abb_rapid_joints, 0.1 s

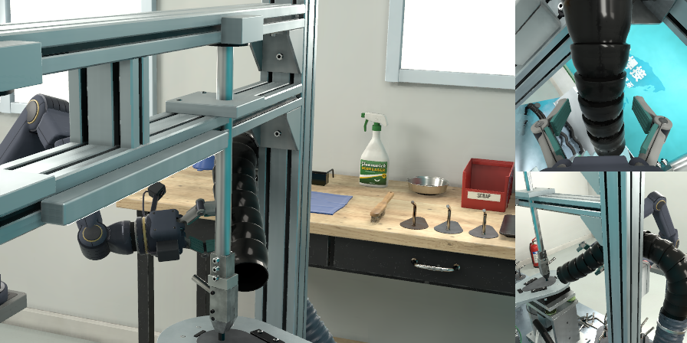R joints -5 33 -36 105 -47 -78 -7, 695 -51 1240, 89 45 10, 20 -57 80, 96. Camera 1202 -1295 1660, -34 91 -23, 94 35 2
MoveAbsJ [-5.3,32.8,-35.7,105.0,-47.3,-77.9,-6.7], vmax, fine, tool0;
g_MoveTo 95.8;

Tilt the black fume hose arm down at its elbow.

MoveAbsJ [-4.3,30.1,-36.8,110.4,-48.9,-80.4,-8.7], vmax, fine, tool0;
